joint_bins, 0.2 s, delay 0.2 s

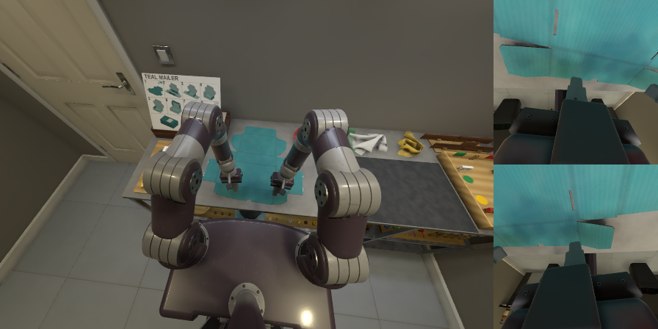R joints -8 41 33 98 37 21 -27, 354 -97 64, -19 19 -96, -4 -98 -19, 0. L joints -8 40 36 95 35 22 -25, 356 98 61, -19 -20 -96, 4 -98 19, 0. Torso joints 780. Base. Head 6 58. Camera 11 7 851, 53 5 -85, 10 -99 0

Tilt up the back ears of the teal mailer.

123 136 132 118 137 126 124 0 123 136 131 118 136 126 124 0 128 128 128 128 128 128
